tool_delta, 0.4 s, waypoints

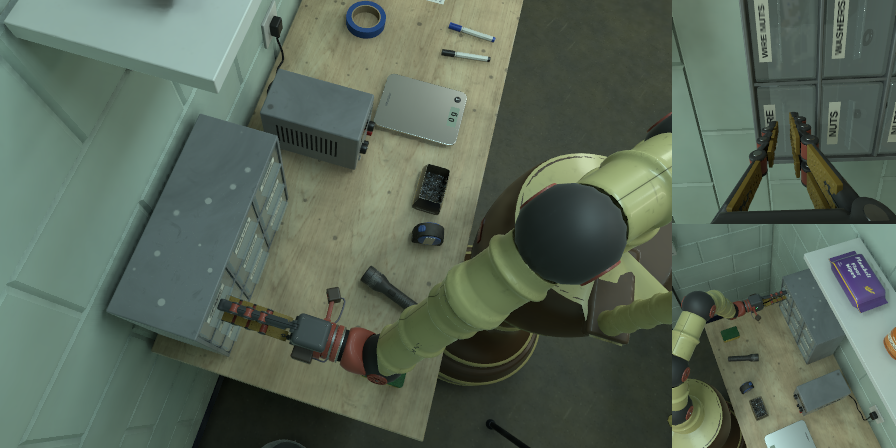R -165 862 155, -95 0 30, 0 100 0, 17. Camera 1114, 2 94 34, 100 -2 0

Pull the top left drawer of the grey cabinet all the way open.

R500500500500500500483
